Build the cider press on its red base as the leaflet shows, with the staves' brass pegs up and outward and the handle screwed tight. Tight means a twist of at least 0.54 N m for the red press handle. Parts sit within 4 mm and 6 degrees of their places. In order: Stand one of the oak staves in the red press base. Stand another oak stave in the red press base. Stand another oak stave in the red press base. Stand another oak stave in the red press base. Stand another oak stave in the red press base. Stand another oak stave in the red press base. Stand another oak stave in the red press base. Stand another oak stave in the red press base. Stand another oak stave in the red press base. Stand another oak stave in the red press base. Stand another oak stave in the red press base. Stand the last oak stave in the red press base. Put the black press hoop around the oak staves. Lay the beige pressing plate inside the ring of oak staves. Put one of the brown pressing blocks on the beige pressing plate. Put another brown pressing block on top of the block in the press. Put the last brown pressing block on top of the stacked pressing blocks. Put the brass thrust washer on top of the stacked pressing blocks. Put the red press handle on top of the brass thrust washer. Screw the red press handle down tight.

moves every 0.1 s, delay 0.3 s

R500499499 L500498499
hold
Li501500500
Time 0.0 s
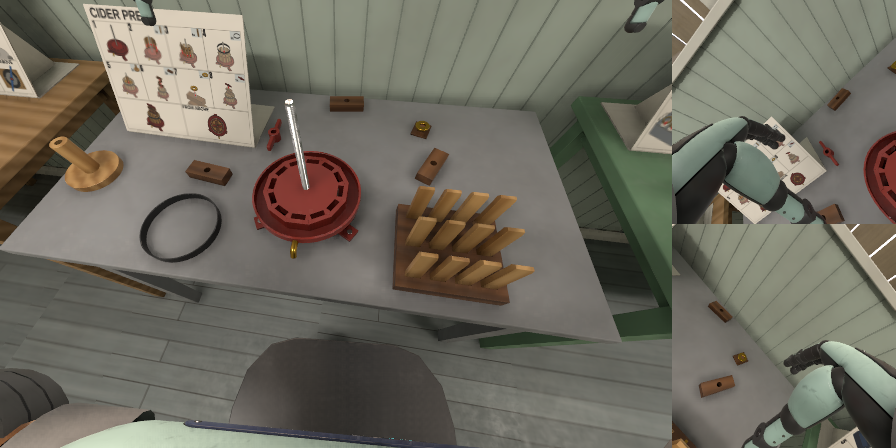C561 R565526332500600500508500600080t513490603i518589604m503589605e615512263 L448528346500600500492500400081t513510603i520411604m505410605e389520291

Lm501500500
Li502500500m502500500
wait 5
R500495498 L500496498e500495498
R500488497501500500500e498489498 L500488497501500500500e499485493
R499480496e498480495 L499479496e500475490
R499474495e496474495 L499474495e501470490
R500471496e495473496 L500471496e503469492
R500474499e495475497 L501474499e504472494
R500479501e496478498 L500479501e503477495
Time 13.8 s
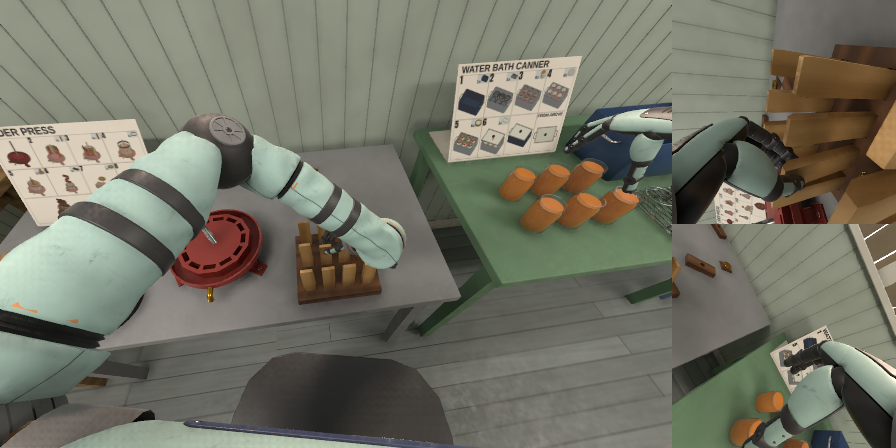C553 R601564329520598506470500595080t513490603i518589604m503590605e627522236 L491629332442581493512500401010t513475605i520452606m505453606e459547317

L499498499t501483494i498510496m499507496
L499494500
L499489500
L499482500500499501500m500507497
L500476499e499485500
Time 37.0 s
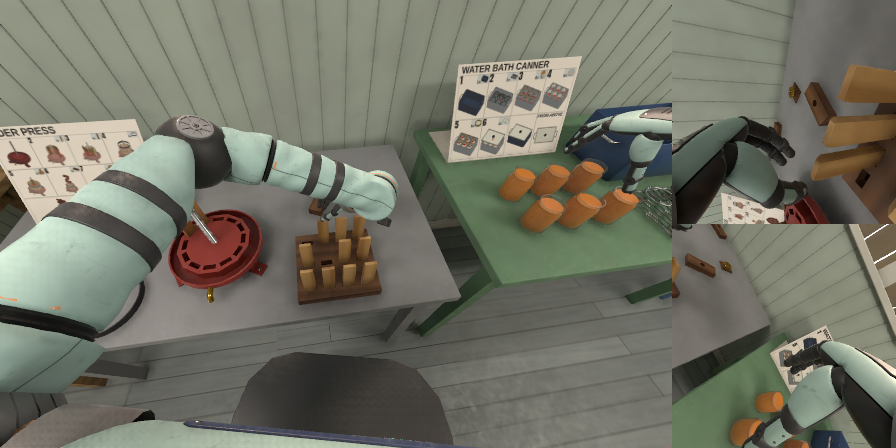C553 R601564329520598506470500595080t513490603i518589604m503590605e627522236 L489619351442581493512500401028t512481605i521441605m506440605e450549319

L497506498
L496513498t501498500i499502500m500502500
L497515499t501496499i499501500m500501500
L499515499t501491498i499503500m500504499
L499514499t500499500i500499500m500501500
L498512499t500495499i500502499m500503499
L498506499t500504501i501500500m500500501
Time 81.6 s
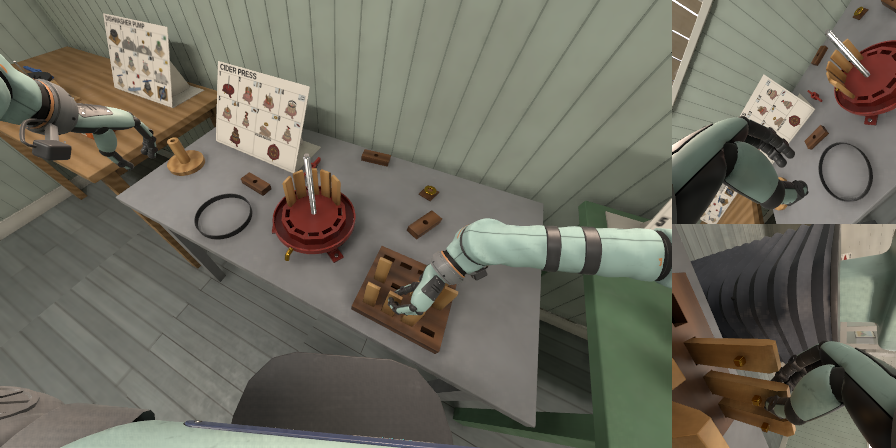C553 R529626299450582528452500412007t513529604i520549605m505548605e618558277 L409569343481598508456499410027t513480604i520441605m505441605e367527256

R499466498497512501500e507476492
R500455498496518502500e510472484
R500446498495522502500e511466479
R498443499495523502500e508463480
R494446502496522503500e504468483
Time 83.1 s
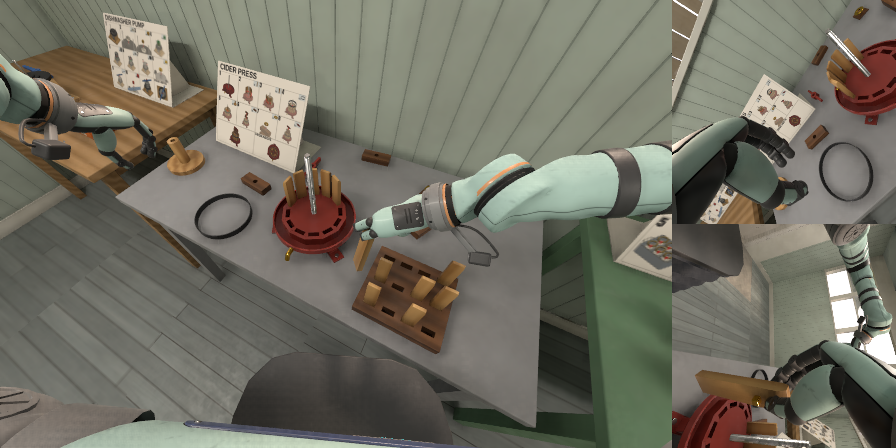C553 R510588317476585547403483481007t513529604i520549605m506548605e610532286 L409569342481598508456499410027t513480604i520441605m505441605e367527256

R493519554500525506500
R500518552501524505500
R503516548501523505500
R504517537501520504500
R504520522502516503500
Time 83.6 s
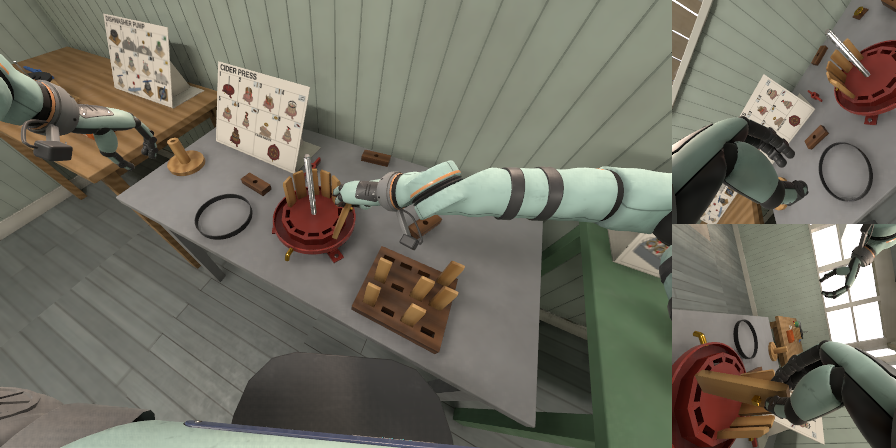C553 R504598345490585553406474524007t513529604i520549605m506548605e600557296 L409569343481598508456499410027t513480604i520441605m505441605e367528256

R503519510502510502500
R502515503
R502510500
hold
hold
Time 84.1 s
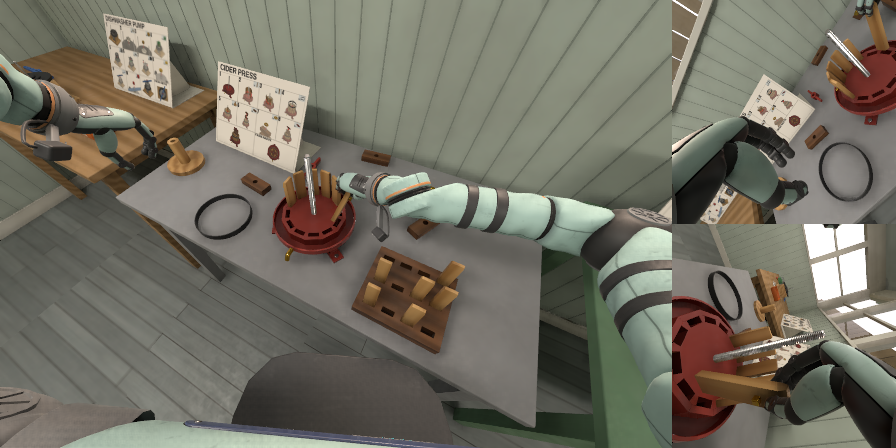C553 R505609357498584555416469545007t513529604i520549605m506548605e594571296 L409569343481598509456499410027t513480604i520441605m505441605e367528256

hold
R501502498501497500500
R502505498502494500500
R503505498502495500500
R503503498
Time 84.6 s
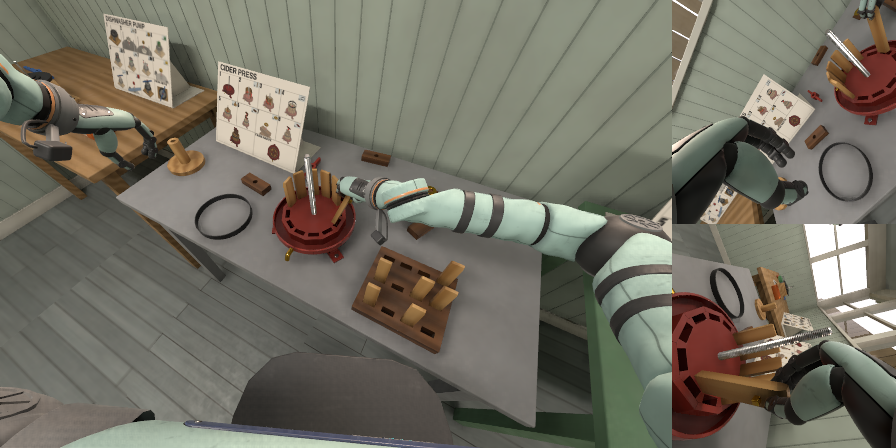C553 R505610357498583555415469543007t513529604i520549605m506548605e594572295 L409569343481598508456499410027t513480604i520441605m505441605e367528256

R504502499
R505501500
R503499500499500497500
R499498499499501493500
R492497500498501489500
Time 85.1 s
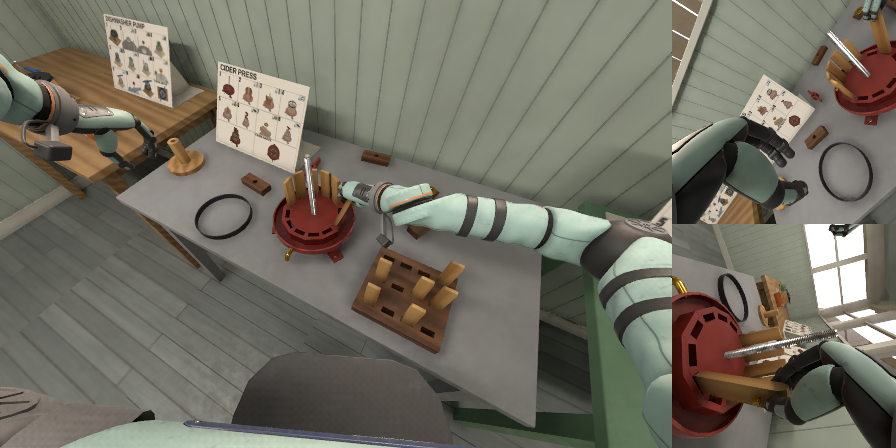C553 R507612357495582557413468539007t513529604i520549605m506548605e596573294 L409569343481598509456499410027t513480604i520441605m505441605e366528256

R485497501498501485500e473478522
R482497502498501483500
R482498502498501484500
R486499500498500489500
R492500499499500495500
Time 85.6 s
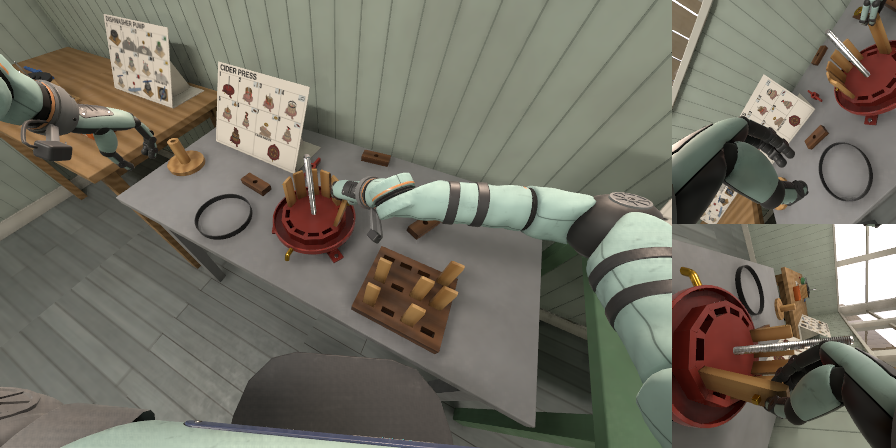C553 R502612358515583554409490541007t513529604i520549605m506548605e586564302 L409569343481598508456499410027t513480604i520441605m505441605e366528256

R497501498
R499501498
hold
hold
Ri498492497m499493497
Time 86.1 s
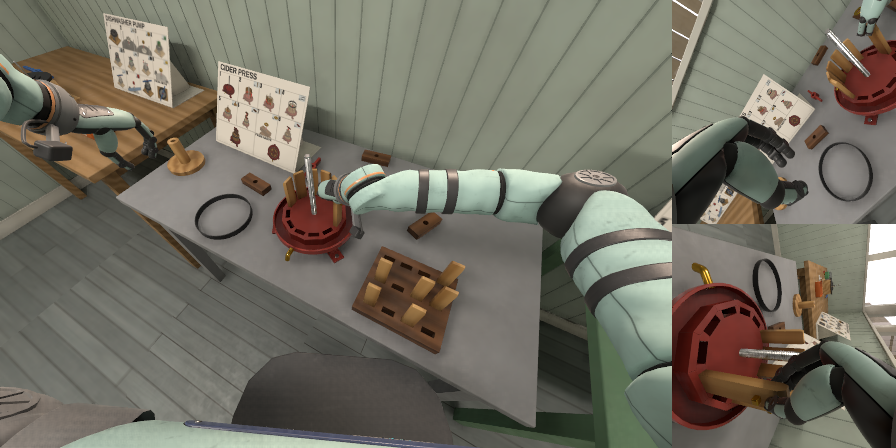C553 R497613358524582552409500541007t513529604i520549605m506548605e578562306 L409569343481598509456499410027t513480604i520441605m505441605e366528256

hold
R501499499
R501502499
R501506498
R501508498
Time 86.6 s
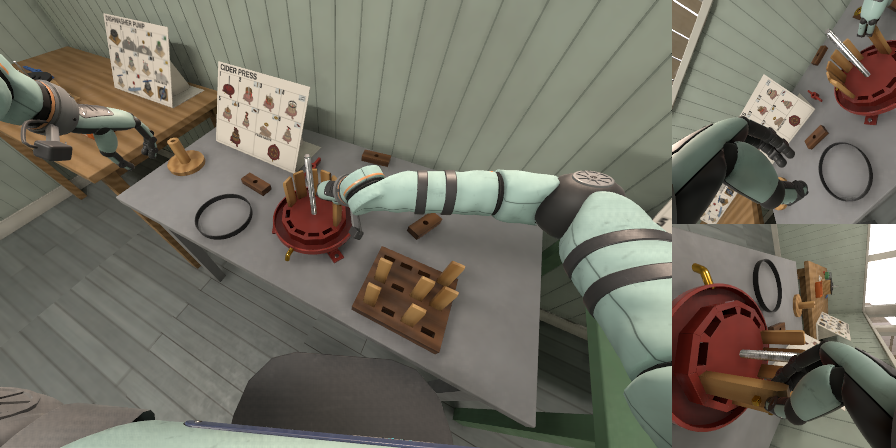C553 R497614358524582552409500541007t513529604i520549605m505548605e578562306 L409569343481598508456499410027t513480604i520441605m505441605e367528256

R501507499
R501506499
R501504499t501512496i499494498m500495498
Rt500504499i500498499m500498499
R501500499t500499500i500501500m500501500
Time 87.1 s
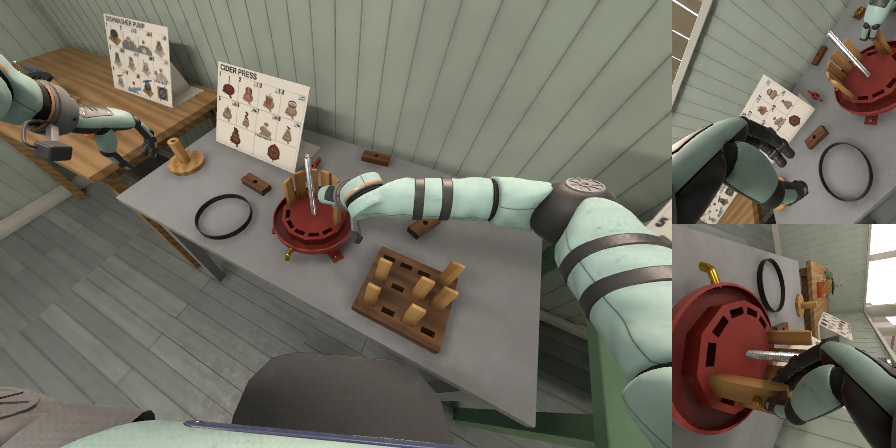C553 R497618358524582552409500541007t513529604i520549605m505548605e577565305 L409569343481598508456499410027t513480604i520441605m505441605e367528256

Rt500499500i500501500m500501500
Rt500498500i500502500m500502500
Rt500498500i500503500m500502500
Rt500494500i500506500m500507500
Rt500493500i500507500m500509500
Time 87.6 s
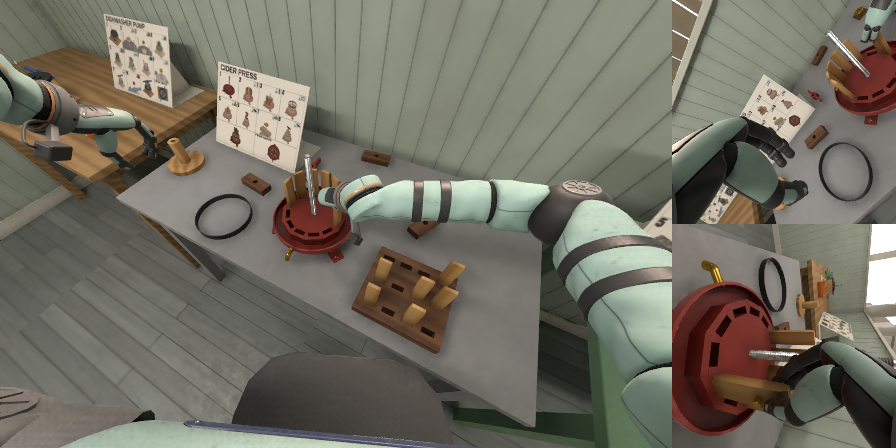C553 R497619358524582552409500541011t512527604i520551605m505550605e577566305 L409569343481598509456499410027t513480604i520441605m505441605e367528256

Rt500495500i500506500m500507500
hold
hold
hold
R500496499
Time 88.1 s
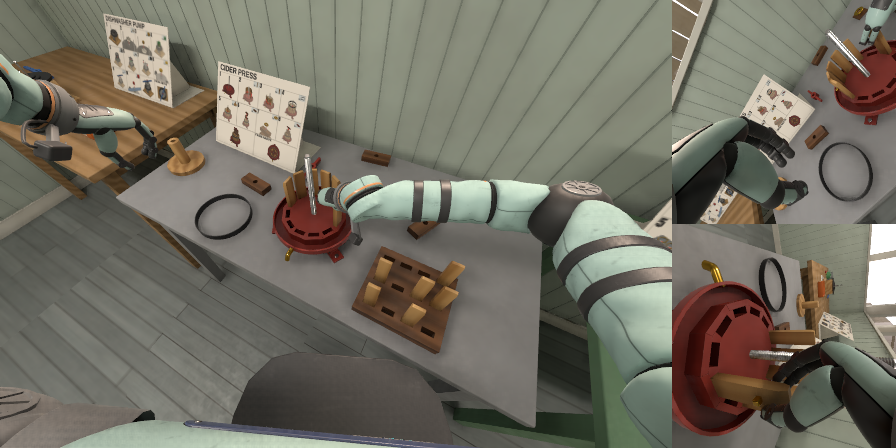C553 R497619358523582552409500541026t512520604i520558605m505559605e577566305 L409569343481598509456499410027t513480604i520441605m505441605e367528256

R500487499
R500479498499499500500
R502475498496497499500
R503477497492494498500
R505483494491493497500
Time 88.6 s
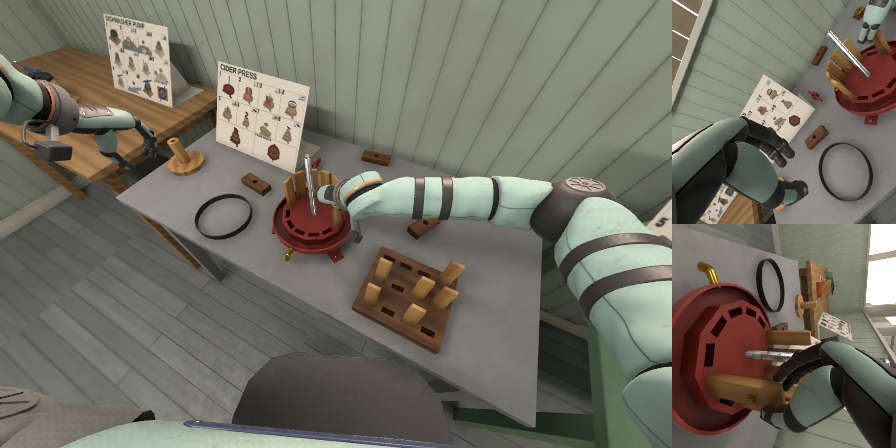C553 R497613358523583551408501540026t512520604i520559605m505559605e578563306 L409569343481598508456499410027t513480604i520441605m505441605e367528256

R508490492491492496500t500499500m500501500
R510496489489490495500
R513500485487487494500
R516504481487483492500
R519505477488480491500
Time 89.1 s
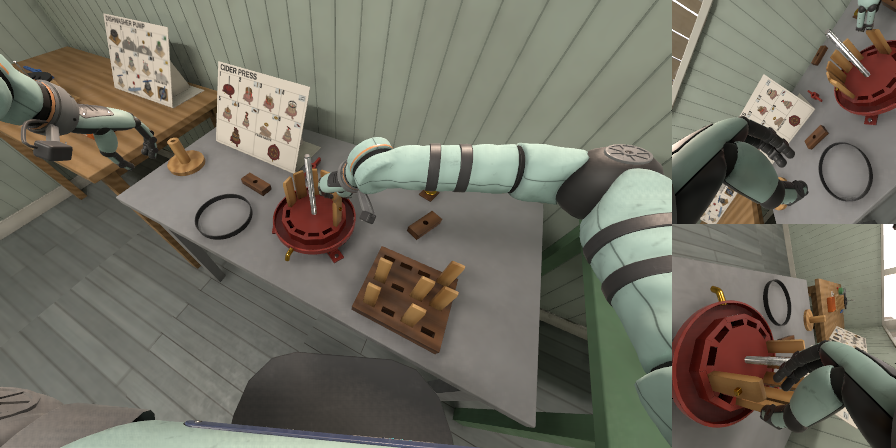C553 R500608354522589541404512526027t512520604i520559605m505560605e580551307 L409569343481598508456499410027t513480604i520441605m505441605e367528256

R520506475490476492500
R521507474493474493500
R522508473497473497500
R523507472500473502500
R522507474502474506500
